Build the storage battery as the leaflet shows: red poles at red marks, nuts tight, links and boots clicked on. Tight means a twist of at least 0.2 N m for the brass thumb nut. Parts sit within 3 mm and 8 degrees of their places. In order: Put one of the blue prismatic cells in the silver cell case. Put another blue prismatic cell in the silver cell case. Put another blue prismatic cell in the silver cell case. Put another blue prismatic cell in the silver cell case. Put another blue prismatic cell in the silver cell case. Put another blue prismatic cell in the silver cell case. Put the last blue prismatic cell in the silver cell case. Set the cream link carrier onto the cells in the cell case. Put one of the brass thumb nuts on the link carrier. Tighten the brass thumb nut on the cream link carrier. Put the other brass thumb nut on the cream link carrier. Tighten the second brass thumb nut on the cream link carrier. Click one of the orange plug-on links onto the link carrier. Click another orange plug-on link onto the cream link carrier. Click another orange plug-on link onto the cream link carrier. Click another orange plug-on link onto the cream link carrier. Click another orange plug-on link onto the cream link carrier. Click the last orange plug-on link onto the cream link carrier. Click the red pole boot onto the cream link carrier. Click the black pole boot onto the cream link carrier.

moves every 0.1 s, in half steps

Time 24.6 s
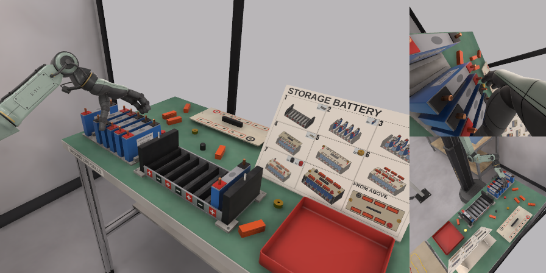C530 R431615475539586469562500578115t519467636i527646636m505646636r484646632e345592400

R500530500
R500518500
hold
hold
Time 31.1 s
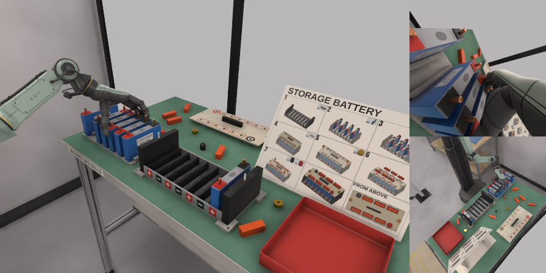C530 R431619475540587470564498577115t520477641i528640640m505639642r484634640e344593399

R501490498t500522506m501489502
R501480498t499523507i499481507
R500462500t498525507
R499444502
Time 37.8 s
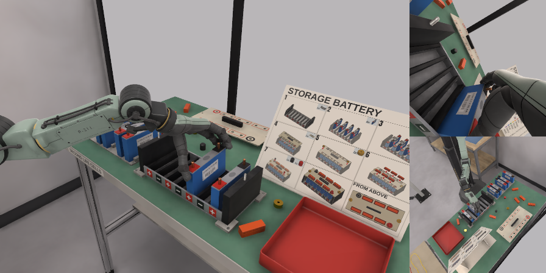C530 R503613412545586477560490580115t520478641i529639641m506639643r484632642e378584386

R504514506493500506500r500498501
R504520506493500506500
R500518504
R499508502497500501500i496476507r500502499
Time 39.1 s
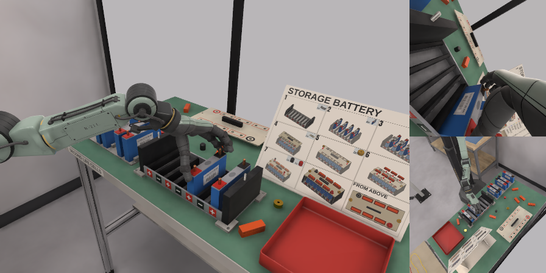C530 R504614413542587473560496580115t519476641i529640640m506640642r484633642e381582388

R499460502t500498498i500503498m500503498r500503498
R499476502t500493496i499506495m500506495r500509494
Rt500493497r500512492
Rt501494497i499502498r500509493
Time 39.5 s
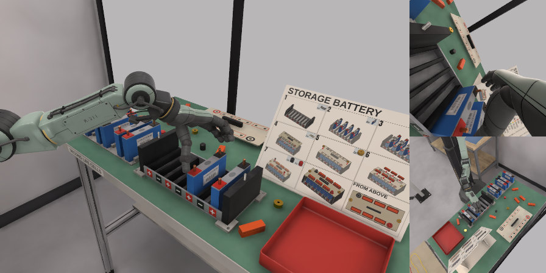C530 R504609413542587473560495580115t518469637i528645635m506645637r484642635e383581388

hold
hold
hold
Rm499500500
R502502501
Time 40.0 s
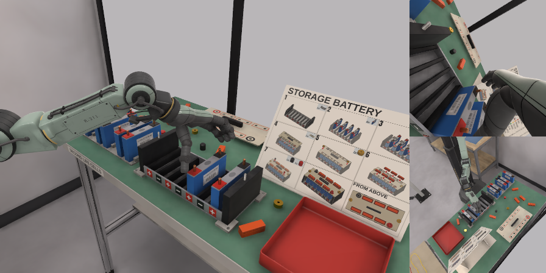C530 R504609413542587473560496580115t520466636i528645635m505646637r484646632e383581388

hold
hold
hold
R487498509
R470498522
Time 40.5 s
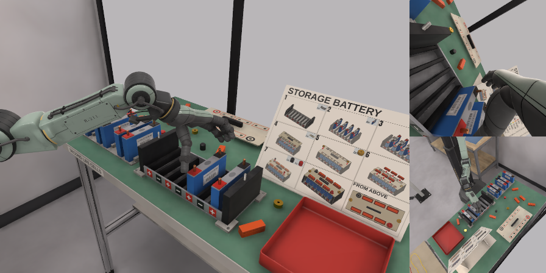C530 R503609414542587473560495580115t519466636i528645635m505646637r484646632e382582388

R448500542
R429500560499502502500
R415502571
R410502576497502501500
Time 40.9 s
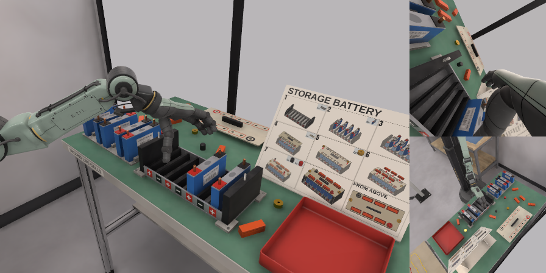C530 R491609424542587473561496580115t519466636i528645635m505646637r484646632e371587391

R410502576
R410500576
R410500577499500502500
R408500577497502503500
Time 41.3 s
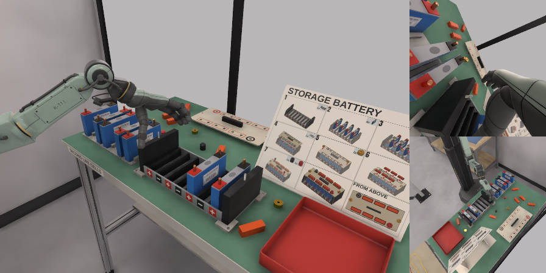C530 R468609444541586471561497579115t519466636i528645635m505646637r484646632e359590395

R408502577
R409502575
R413504570499500502500
R423506562
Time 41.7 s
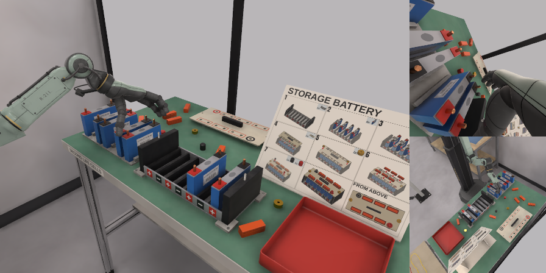C530 R450609458540586470562498578115t519466636i528645635m505646637r484646632e350592397

R444508545
R466508526499500502500
R485506513
hold
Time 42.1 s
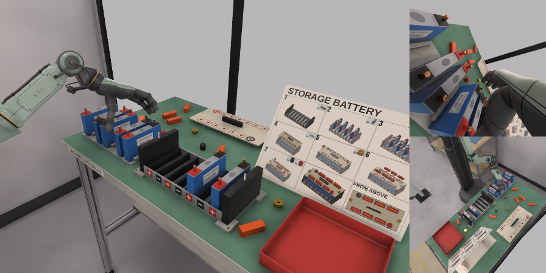C530 R439611467540586469562499578115t519466636i528645635m505646637r484646632e348592399

hold
hold
R502514501
R502530501502500501500
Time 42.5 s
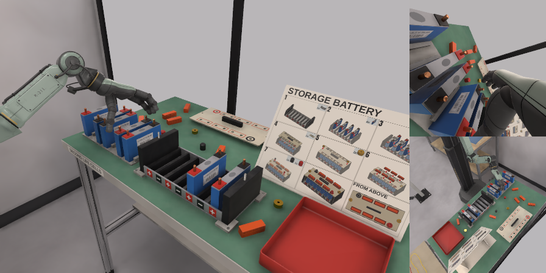C530 R439612467540586469562499578115t519466636i528645635m505646637r484646632e348592398

R503536499
R501534498
R500520500
hold
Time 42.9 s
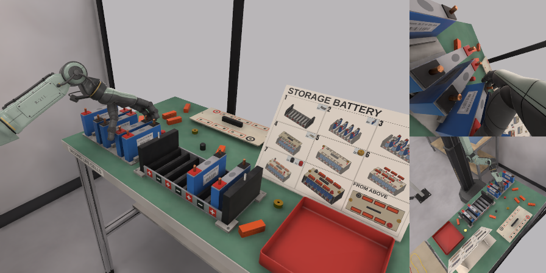C530 R439619467539587470562499578115t519466636i528645635m505646637r484646632e346593397

hold
Rt500502501i500499501m500498502r500499501
Rt500506503i500496504m500494504r500495504
Rt500509505i500492506m500491506r500492506
Rt500509506i500490507m500490507r500490508
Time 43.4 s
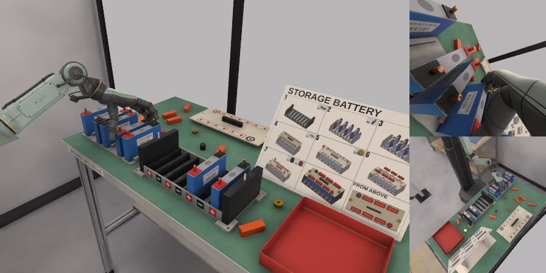C530 R439619467539587470562499578115t519471638i528642639m505641640r484641636e346593397

Rt500504502i499497501m500499500r500495504
Rt501515506i499490503m500496499
Rt503528509i499483505m500492500
Rt503532509i499480506m500489501
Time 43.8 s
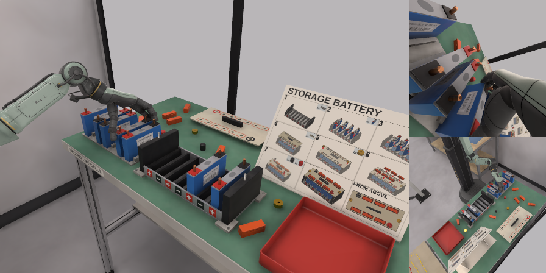C530 R439619467539587470562499578115t519476641i528640639m505639641r484636640e346593397

Rt503533508i499477508m500486504r500499500
Rr500497502
Ri499476508
Rt501531507m501485503
Rt500530507r500493502
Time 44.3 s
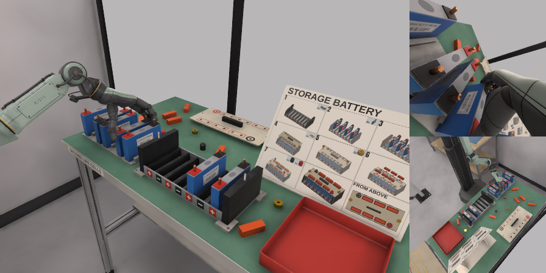C530 R439619467540587470562498579115t520478641i528640640m505639642r484635641e346593396

R500500500
R500496500
R501490498r500497501
R501480498
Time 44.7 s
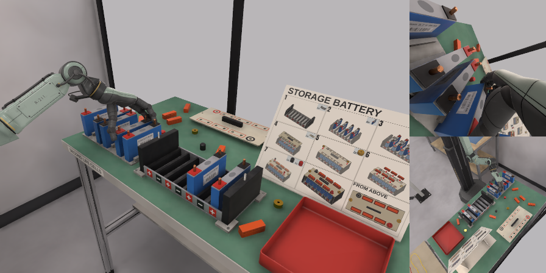C530 R439618467539587470562499578115t522477641i528639640m505638642r484630642e346593396

R502458501
R501440503t497532507r499501500
R499430502t496531507m500487503r500498501
R497432501
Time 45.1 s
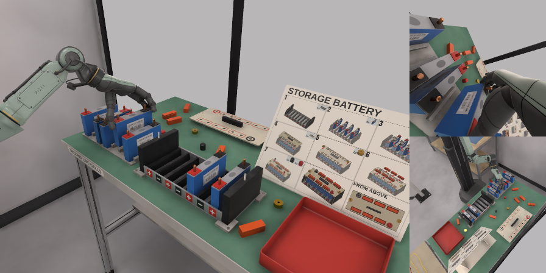C530 R440608467540587470562499578115t522477641i528639640m505638642r484630643e349592400

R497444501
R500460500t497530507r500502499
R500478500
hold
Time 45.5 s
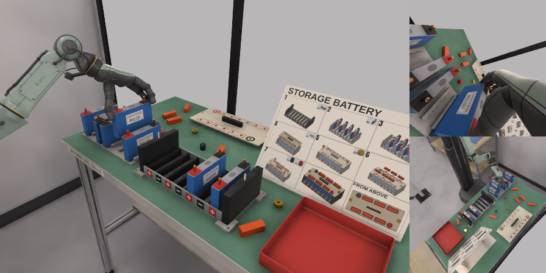C530 R440600467539587470562499578115t521477641i528639640m505638642r484630642e351591402

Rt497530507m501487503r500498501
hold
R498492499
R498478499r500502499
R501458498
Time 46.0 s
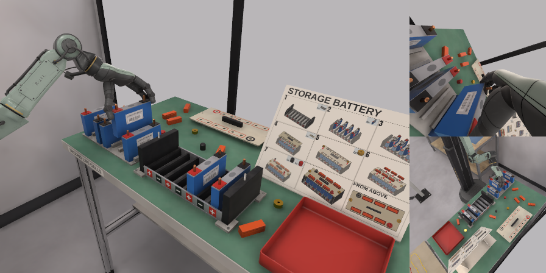C530 R440598467540587470562499578115t520478642i529635642m506639642r484628643e352591403

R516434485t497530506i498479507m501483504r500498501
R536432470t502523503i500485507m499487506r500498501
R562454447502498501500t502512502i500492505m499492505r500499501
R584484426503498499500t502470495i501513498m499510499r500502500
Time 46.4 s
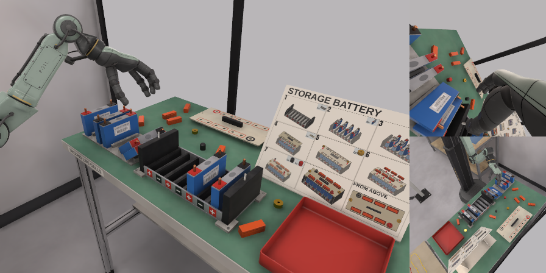C530 R447585461540587471561498579076t519517650i527609653m505618650r484628643e360588406

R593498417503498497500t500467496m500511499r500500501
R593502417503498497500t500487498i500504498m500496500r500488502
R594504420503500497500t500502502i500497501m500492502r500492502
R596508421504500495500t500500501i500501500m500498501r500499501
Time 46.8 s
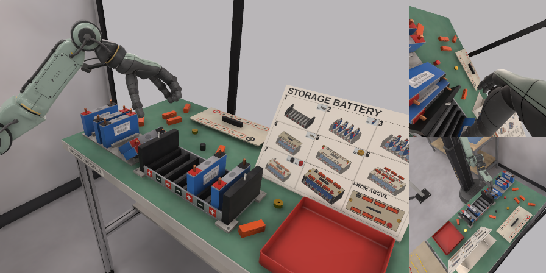C530 R468585442541587474560495579108t519492648i527619650m505620649r484620645e369586399

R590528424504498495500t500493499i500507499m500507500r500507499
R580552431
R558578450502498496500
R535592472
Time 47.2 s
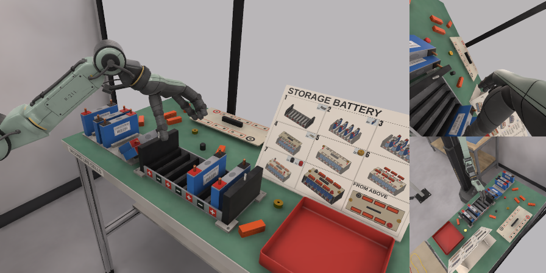C530 R486596427543587477559492580115t519486647i527626649m505627650r484627644e373586392

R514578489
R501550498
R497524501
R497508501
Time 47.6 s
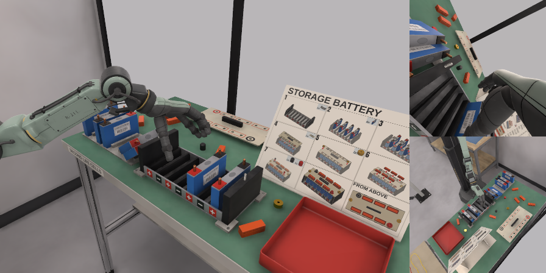C530 R488607426544587477559492580115t519485647i527626649m505627649r484627644e370587390

hold
hold
R488500512506500507500t500499499i500501499m500501499r500502500
R475498526510500516500
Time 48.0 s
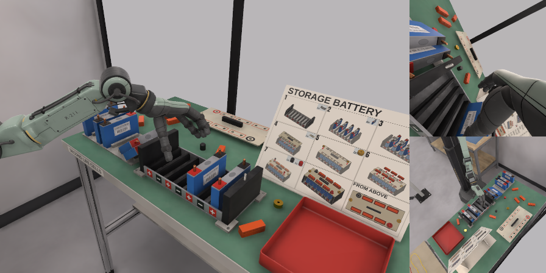C530 R487608427542588478559491580115t519485647i527626649m505627649r484628644e370587390

R459498543516500527500t500495497i500505497m500505497r500505498
R444500556523500537500t500498499i500503499m500502499r500502499
R436502563527500543500t500496498i500505498m500505498r500504497
R433504564528500544500t500498499i500502499m500502499r500502499
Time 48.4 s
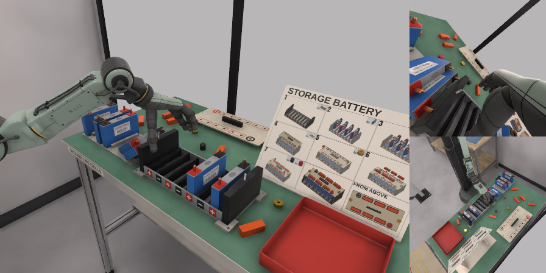C530 R474608439519598493561494579115t519482645i527631646m505631647r484632643e372586392

R433508564528502544500t500495497i500505497m500505497r500505497
R435512565528502544500t500499499i500501499m500501499r500501500
R435522565529502542500t500497498i500503498m500503498r500503498
R440530558528502539500i500501499m500501499r500501499
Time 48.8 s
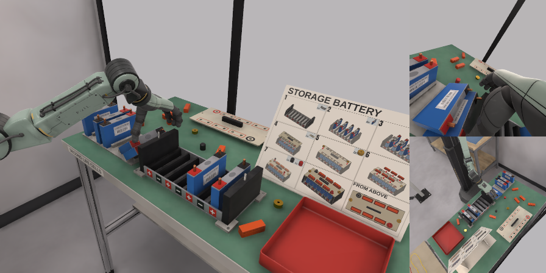C530 R460611453491599512563496577115t519479643i527634644m505634645r484635641e373585393

R458534540520502529500t500495497i500505497m500505497r500504496
R477532520510500516500t500493496i500507495m500507495r500507495
R490520508t502490494i500510492m500510492r500509493
Rt499493496i500507494m500507494r500507495
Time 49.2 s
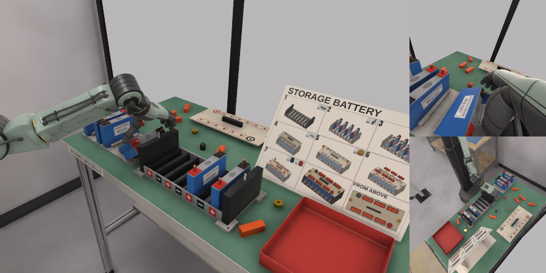C530 R452617461474594524564498577115t520470638i527642639m505642639r484643635e371586393

Rt499496497
Rt499498499
R500502500
R497514503
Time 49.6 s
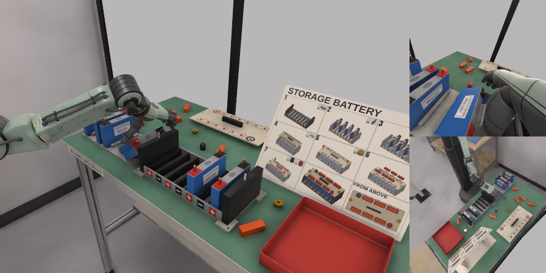C530 R452618461474594524564498577115t519466636i528645635m505646636r484646632e371586393

R493526506
R491532505502498501500
R491530505503498499500
R495518502
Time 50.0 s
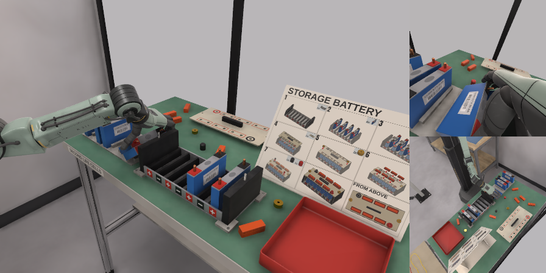C530 R450624462474593525563497577115t519466636i528645635m505646636r484646632e369587393

hold
hold
R499500502i500497503m500497503r500496503
Ri500493506m500493506r500493506
Ri500490507m500490507r500490507
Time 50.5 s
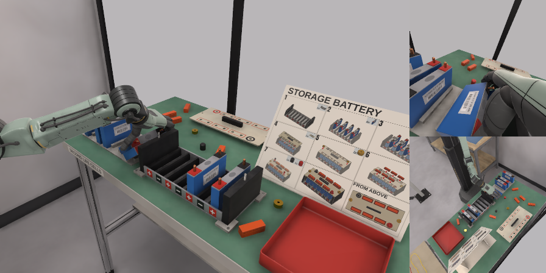C530 R450624462474593525563497577115t519466635i528643638m505643639r484643635e369587393

Ri500496502m500489507r500489507
Rt500506503i499495502m500499500r500496503
Rt501519509i499489504m500497499
Rt501531512i499481507m500492500
